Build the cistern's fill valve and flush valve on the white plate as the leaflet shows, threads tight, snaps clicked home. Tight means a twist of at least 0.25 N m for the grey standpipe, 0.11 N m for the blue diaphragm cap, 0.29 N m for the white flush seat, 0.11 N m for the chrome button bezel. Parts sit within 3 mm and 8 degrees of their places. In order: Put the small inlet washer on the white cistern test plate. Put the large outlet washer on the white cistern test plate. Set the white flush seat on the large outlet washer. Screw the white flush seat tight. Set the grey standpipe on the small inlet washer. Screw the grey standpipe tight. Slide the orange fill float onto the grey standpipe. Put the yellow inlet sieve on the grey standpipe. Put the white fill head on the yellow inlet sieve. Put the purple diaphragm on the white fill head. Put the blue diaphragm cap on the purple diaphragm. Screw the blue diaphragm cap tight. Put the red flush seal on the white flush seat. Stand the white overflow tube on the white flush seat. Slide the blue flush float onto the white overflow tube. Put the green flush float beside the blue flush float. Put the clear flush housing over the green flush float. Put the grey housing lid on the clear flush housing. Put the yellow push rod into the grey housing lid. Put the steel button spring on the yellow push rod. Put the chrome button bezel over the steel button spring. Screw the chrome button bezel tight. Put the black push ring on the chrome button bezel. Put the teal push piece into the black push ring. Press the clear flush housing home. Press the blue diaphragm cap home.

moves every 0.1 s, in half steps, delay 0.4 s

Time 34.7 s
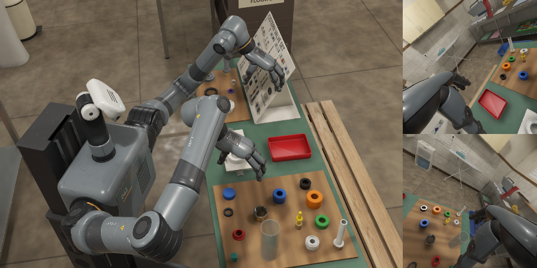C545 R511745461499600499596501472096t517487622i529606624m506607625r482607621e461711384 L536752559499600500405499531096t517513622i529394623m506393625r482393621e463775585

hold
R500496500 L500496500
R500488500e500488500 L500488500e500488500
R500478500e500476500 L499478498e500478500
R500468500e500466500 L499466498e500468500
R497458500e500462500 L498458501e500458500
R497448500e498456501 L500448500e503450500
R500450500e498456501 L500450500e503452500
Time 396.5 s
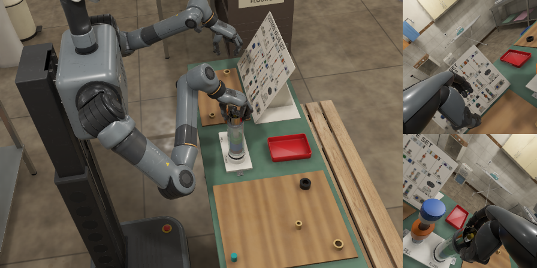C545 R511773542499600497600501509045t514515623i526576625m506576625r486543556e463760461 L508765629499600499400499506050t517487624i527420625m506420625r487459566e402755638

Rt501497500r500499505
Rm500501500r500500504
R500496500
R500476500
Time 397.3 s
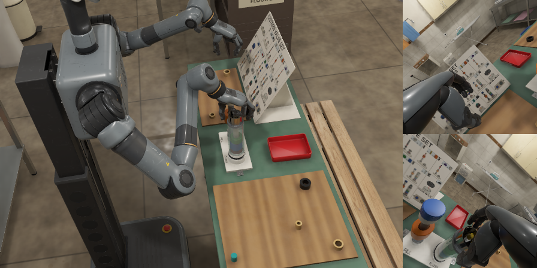C545 R511771542499600498600501509068t517504623i527588625m506589625r487540566e464759461 L508765629499600499400499506050t517487624i527420625m506420625r487459566e402755638

R579506449500514500500e510486476
R591530441500516500500e505488465
R592542443500516500500
R587550444499516498500
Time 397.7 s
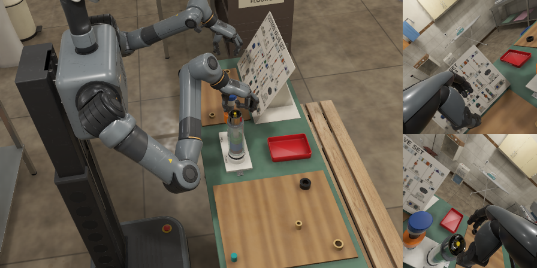C545 R518761538499600498600501504068t517504623i527588625m506589625r487540566e468756463 L508765630499600499400500506050t517487624i527420625m506420625r487459566e402755638

R584550446500514497500
R583552447500514497500
R581556445499516498500
R581566448499516498500
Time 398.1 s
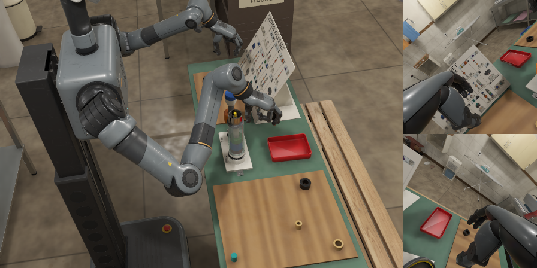C545 R537769526498600497600502492068t517504623i527588625m506589625r487540566e468754457 L508765629499600499400499506050t517487624i527420625m506420625r487459566e402755638

R577574453502516499500
R567580460500516497500e508496511
R559586466500514497500e507498517
R545594473500514497500e506504525
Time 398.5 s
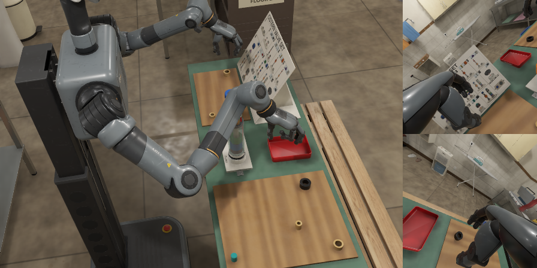C545 R552779516498600497598502482068t517504623i527589625m506589625r487540566e469753456 L508765629499600499400500506050t517487624i527420625m506420625r487459566e402755638

R531598481500514497500
R516584489500512497500
R505562497499508498500
R498534501
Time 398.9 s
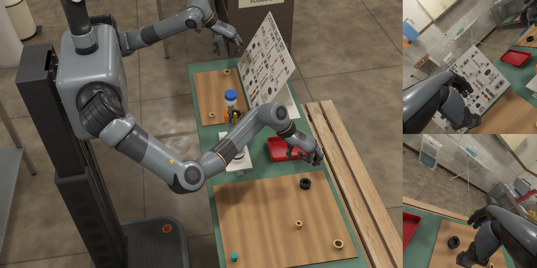C545 R567800506497600498595502470068t517504623i527589625m506589625r487540566e471753460 L508765629499600499400499506050t517487624i527420625m506420625r487459566e402755638

R498512501
hold
hold
R497520500502502499500t500503500i500497500m500497500
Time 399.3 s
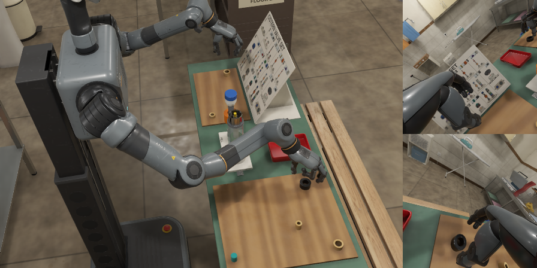C545 R570813505498600498593501464068t517504623i527589625m506589625r487540566e471754465 L508765629499600499400499506050t517487624i527420625m506420625r487459566e402755638

R497540500503502498500t500505500i500495500m500495500
R497544500t500502500i500499500m500499500
R500532500t500505500i500498500m500498499
R500518500t500502500m500498500
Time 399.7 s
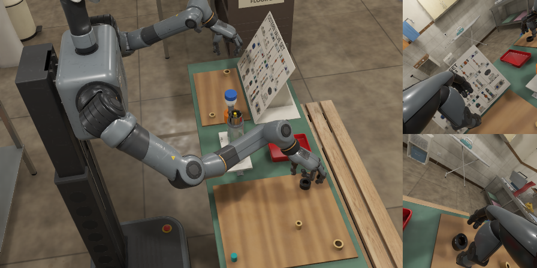C545 R569815505498600498593501464067t517504623i527588625m506589625r487540566e470755466 L508765629499600499400499506050t517487624i527420625m506420625r487459566e402755638

Rt500504500i500497500m500497500
Rt500501500i500499500m500499500
hold
Rt500502500i500497500m500497500
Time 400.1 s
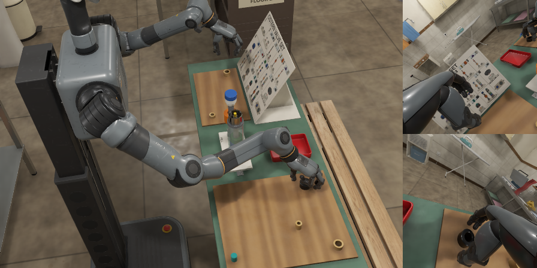C545 R569822505499600499593501463059t517509624i527585625m506585624r487540566e470756468 L508765629499600499400499506050t517487624i527420625m506420625r487459566e402755638

Rt500505500i500495500m500495500
hold
Rt500504500i500495500m500495500
Rt500504500i500495500m500495500
Rt500504500i500495500m500495500
Rt500504500i500495500m500495500
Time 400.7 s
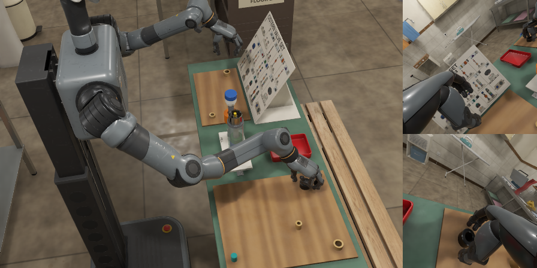C545 R569822505499600499593500463051t517513624i527580625m506581625r487540566e470756468 L508765629499600499400499506050t517487624i527420625m506420625r487459566e402755638

Rt500504500i500495500m500495500
Rt500504500i500495500m500495500
Rt500504500i500495500m500495500
Rt500499500i500499500m500495500
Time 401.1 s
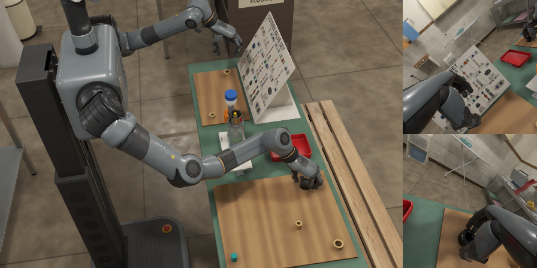C545 R569822505499600499593500463042t517517624i526575625m506576625r487540566e470756468 L508765629499600499400499506050t517487624i527420625m506420625r487459566e402755638

Rt500503499i500498499m500499499
Rt500509499i500496499m500498499r500500498
Rt501513498i500495499m500497499r500500497
Rm500496499
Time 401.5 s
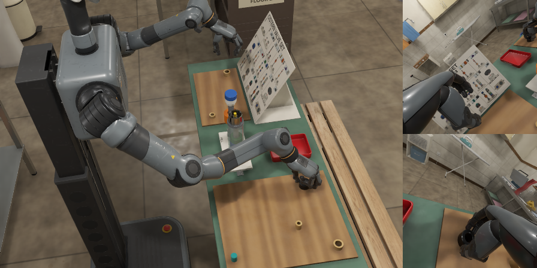C545 R569822505499600499593500463033t517520624i526570625m506570625r487540566e470756468 L508765629499600499400499506050t517487624i527420625m506420625r487459566e402755638

R500496500t501512498i499493499m500494498r500500497
R499482498m500493498r500500497
R497462500500496500500t501512498i499492499
R490440507500490500500r500500497e499494467
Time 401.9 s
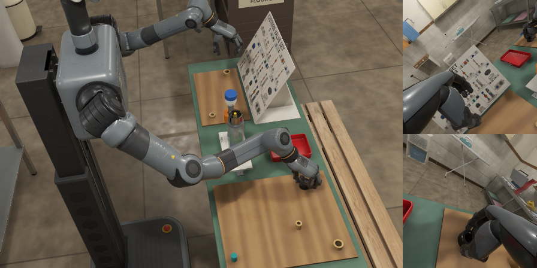C545 R569822505499600499593500463032t517521624i526570625m506570625r487540564e470756468 L508765629499600499400499506050t517487624i527420625m506420625r487459566e402755638

R479424515500484500500t501513497e496494459
R461416525500482500500t501514497i499493498r500501497e490496458
R446412535501480502500
R437412542501478502500
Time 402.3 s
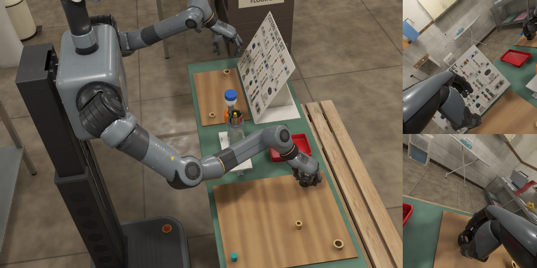C545 R569817505499600499594500465031t517521624i526569625m506569624r487540561e469756466 L508765629499600499400499506050t517487624i527420625m506420625r487459566e402755638

R431416544498476501500t502514497r500501499
R429422545498476501500
R427424546500478503500
R427424549501478502500r500501499e503496493
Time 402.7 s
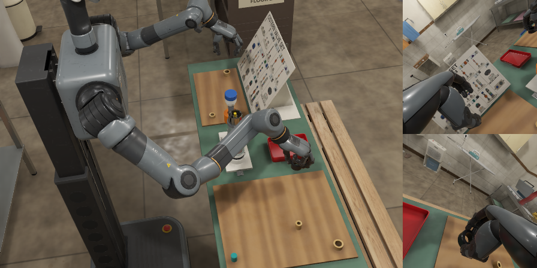C545 R560798511500600500598500479031t517521623i526569625m506569625r487541558e467755457 L508765629499600499400499506050t517487624i527420625m506420625r487459566e402755638

R427422549500476500500e508492497
R427422546498476501500e511492505
R427426546500478503500e514494512
R425426546500478503500
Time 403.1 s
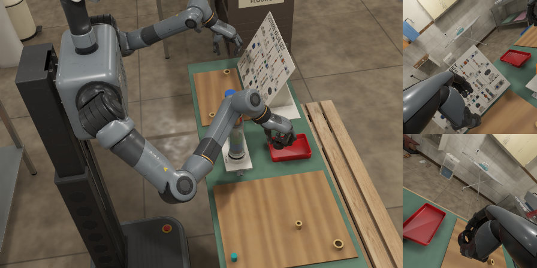C545 R543780522500600499600500498031t517522623i526569625m506569625r487542557e465755452 L508765629499600499400499506050t517487624i527420625m506420625r487459566e402755638

R423428547501476502500
R421440551500478500500
R424460551498480501500
R446496538498482501500
